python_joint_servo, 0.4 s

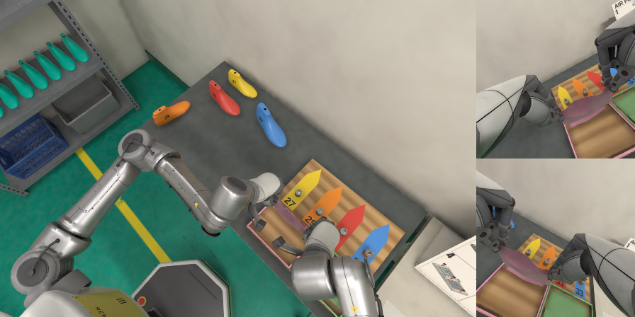R joints 98 80 -82 107 -96 62 -118, 615 -235 221, 1 17 -98, 100 -9 -1, 0, tips 17 43 136, 19 56 136, 7 49 68, -11 47 60. L joints 87 29 -60 108 57 -92 90, 625 -102 220, -2 -17 -99, -100 9 1, 0, tips 17 -43 135, 18 -56 136, 7 -48 68, -11 -47 60. Torso joints 600. Base. Camera 446 -186 978, 26 31 -91, 64 -76 -7
right.servo_j([1.703, 1.395, -1.434, 1.862, -1.678, 1.080, -2.065])
right.gripper.move(0.000)
right.move_thumb(0.017, 0.043, 0.136)
right.move_index(0.019, 0.056, 0.136)
right.move_middle(0.007, 0.049, 0.068)
right.move_ring(-0.011, 0.047, 0.060)
left.servo_j([1.513, 0.500, -1.054, 1.888, 0.997, -1.609, 1.575])
left.gripper.move(0.000)
left.move_thumb(0.017, -0.043, 0.135)
left.move_index(0.018, -0.056, 0.136)
left.move_middle(0.007, -0.048, 0.068)
left.move_ring(-0.011, -0.047, 0.060)
torso.move(0.600)
base.move(0.000, 0.000, 0.000)

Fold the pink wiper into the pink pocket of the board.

right.servo_j([1.709, 1.424, -1.474, 1.945, -1.703, 1.058, -2.003])
right.move_thumb(0.020, 0.068, 0.126)
right.move_index(0.021, 0.033, 0.126)
right.move_middle(0.007, 0.049, 0.067)
left.servo_j([1.488, 0.508, -1.076, 1.962, 0.989, -1.625, 1.635])
left.move_thumb(0.020, -0.067, 0.126)
left.move_index(0.022, -0.033, 0.126)
torso.move(0.599)
